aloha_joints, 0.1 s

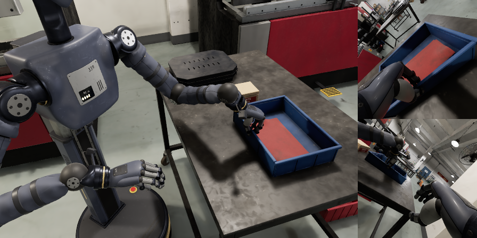R joints 5 55 -30 136 -151 30 -161, 437 -109 995, 44 38 -82, 58 57 58, 36, tips 15 21 125, 21 72 125, 4 72 125, -12 73 121, -27 75 109. L joints 28 22 -15 96 -2 -96 51, 592 325 918, 0 0 -100, -74 -67 0, 3, tips 16 -34 124, 20 -53 125, 5 -52 124, -13 -50 122, -27 -50 109. Torso joints 748. Camera 810 -461 1616, -46 64 -61, 84 54 -8
[0.491, 0.390, -0.262, 1.681, -0.030, -1.670, 0.890, 0.03, 0.016, -0.034, 0.124, 0.020, -0.053, 0.125, 0.005, -0.052, 0.124, -0.013, -0.050, 0.122, -0.027, -0.050, 0.109, 0.090, 0.962, -0.529, 2.368, -2.631, 0.519, -2.804, 0.38, 0.015, 0.021, 0.125, 0.021, 0.072, 0.125, 0.004, 0.072, 0.125, -0.012, 0.073, 0.121, -0.027, 0.075, 0.109, 0.748]

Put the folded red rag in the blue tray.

[0.535, 0.400, -0.250, 1.597, -0.002, -1.614, 0.850, 0.00, 0.018, -0.065, 0.111, 0.019, -0.036, 0.118, 0.005, -0.046, 0.121, -0.012, -0.045, 0.120, -0.027, -0.050, 0.108, 0.090, 0.962, -0.529, 2.368, -2.631, 0.519, -2.804, 0.38, 0.015, 0.021, 0.124, 0.021, 0.072, 0.125, 0.004, 0.073, 0.125, -0.013, 0.073, 0.121, -0.027, 0.075, 0.109, 0.748]
